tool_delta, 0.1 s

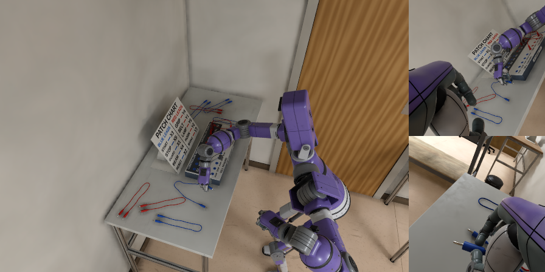R 15 1390 989, 17 98 -5, -31 0 -95, 1, tips 18 35 106, 18 56 108, 7 44 64, -10 42 57. L 227 1047 568, -15 96 22, 56 27 -79, 11, tips 17 -28 107, 17 -66 108, 7 -44 74, -10 -40 66. Base. Camera 1466, 0 70 71, 100 1 0

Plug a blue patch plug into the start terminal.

R500483480500466491499t500504498i501495498m500500499r500500500 L500500500500500500500t499499500i500500500m500500500r500499500
